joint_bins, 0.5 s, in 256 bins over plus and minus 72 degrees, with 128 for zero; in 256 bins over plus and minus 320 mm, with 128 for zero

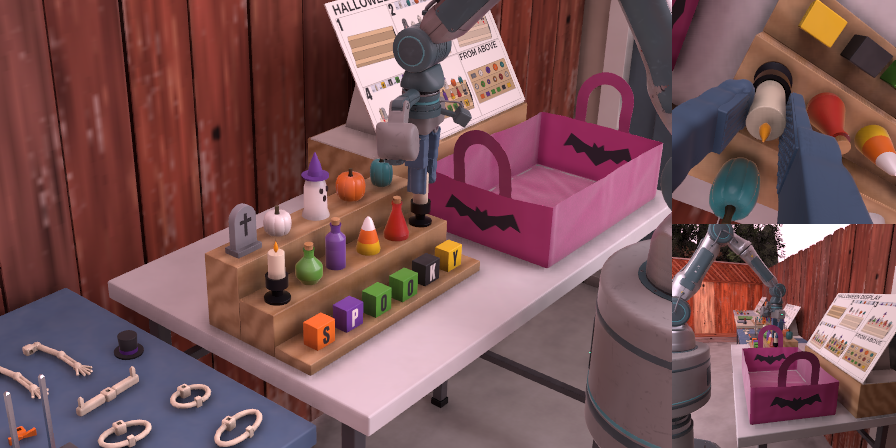R joints -3 23 112 0 44 -7, 519 25 152, 0 0 -100, -18 98 0, 24. Torso joints 99. Base. Camera -345 1408 861, 54 -72 -43, -80 -60 -1

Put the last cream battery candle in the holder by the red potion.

128 129 129 128 126 128 35 128 128 128 128
